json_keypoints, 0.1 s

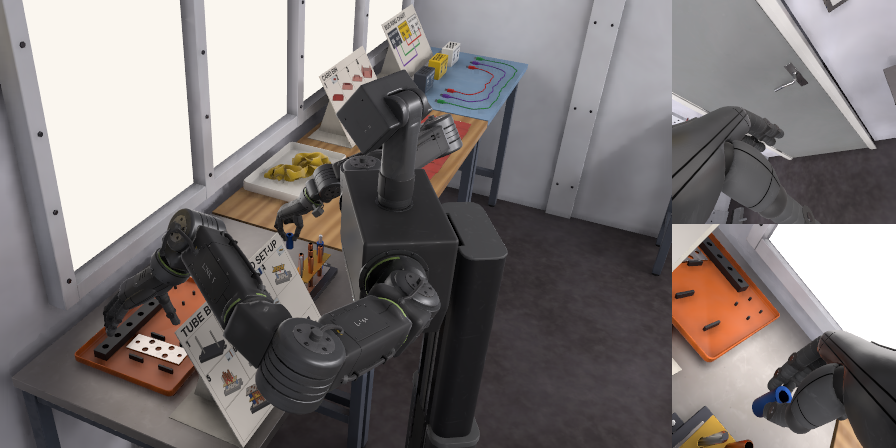R 210 -473 1036, 1 -1 -100, 94 -34 1, 11, tips 12 25 105, 20 47 106, 5 51 105, -8 35 47, -18 35 43. L 493 165 1297, 0 0 -100, -100 0 0, 81, tips 13 10 103, 18 -89 104, 3 -90 105, -11 -90 102, -24 -88 86. Base. Camera 322 1103 2071, -13 -84 -53, -99 12 4
{"right": {"points": [209.0, -471.0, 1156.3, 195.3, -467.5, 1036.1, 224.9, -478.0, 1036.5], "thumb": [12.4, 25.1, 104.7], "index": [19.8, 47.3, 106.1], "middle": [5.0, 51.0, 105.4], "ring": [-8.4, 35.5, 47.5], "little": [-18.2, 34.6, 42.9]}, "left": {"points": [493.3, 165.2, 1416.8, 442.6, 165.3, 1296.9, 543.2, 165.3, 1296.6], "thumb": [12.7, 10.4, 103.3], "index": [17.7, -89.1, 104.2], "middle": [3.4, -89.6, 105.2], "ring": [-10.5, -90.1, 102.1], "little": [-23.7, -87.9, 85.7]}, "base": [0.0, 0.0, 0.000]}

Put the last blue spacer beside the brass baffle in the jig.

{"right": {"points": [180.9, -448.0, 1148.9, 172.3, -445.7, 1028.8, 190.8, -453.2, 1029.0], "thumb": [13.6, 35.9, 101.9], "index": [18.5, 40.9, 103.9], "middle": [4.6, 46.0, 103.2], "ring": [-8.5, 35.2, 47.6], "little": [-17.9, 34.6, 42.9]}, "left": {"points": [492.9, 165.9, 1417.2, 442.3, 166.0, 1297.3, 542.9, 166.0, 1297.0]}, "base": [0.2, 0.0, 0.000]}
